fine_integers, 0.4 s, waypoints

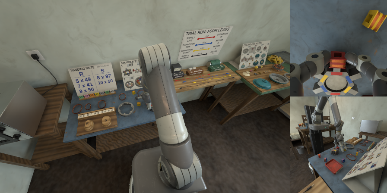R 577 8 57, 0 0 -100, 100 7 0, 23, tips 0 -26 175, 30 103 173, 0 21 176, -30 103 173. Base. Camera 16 141 870, 63 -13 -77, -20 -98 0
57742,847,5713,21456,22909,26,2339,0,-2563,17483,3034,10315,17328,0,2106,17621,-3034,10315,17328,0,0,0

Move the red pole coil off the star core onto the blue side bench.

57696,558,8722,21563,22821,18,813,0,-524,16662,3034,10928,16869,0,-832,16294,-3034,10928,16869,-1,0,2
